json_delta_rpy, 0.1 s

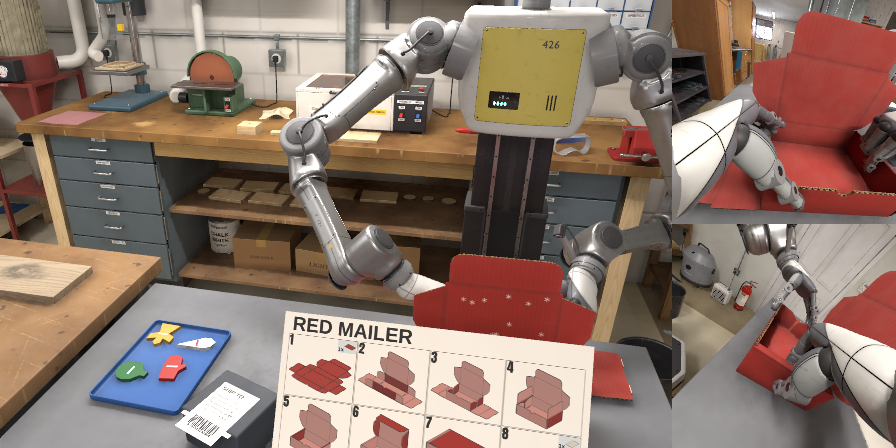R 541 -112 881, 1 20 -98, 0 98 20, 1, tips 16 36 134, 18 57 135, 7 49 69, -11 44 62. L 520 68 916, 31 -65 -70, -94 -32 -12, 104, tips 9 10 133, 25 -111 135, 5 -110 136, -12 -110 132. Base. Camera 1480 -56 1568, -86 -26 -43, -28 96 -1

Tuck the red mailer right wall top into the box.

{"right": {"position": {"x": -0.2, "y": 0.0, "z": -2.1}, "grip": 0.00}, "left": {"ring": {"ring_x": 0.7, "ring_y": -1.2, "ring_z": -0.2}}}
